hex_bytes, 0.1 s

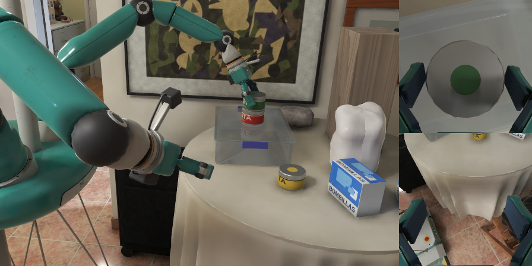R -22 313 625, 43 51 74, 84 7 -54, 96. L 203 401 1281, 50 85 -17, -32 0 -95, 96. Camera 573, 1 38 93, 100 -2 0

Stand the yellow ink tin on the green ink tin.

80080080080080080000081E7FE794800800800000
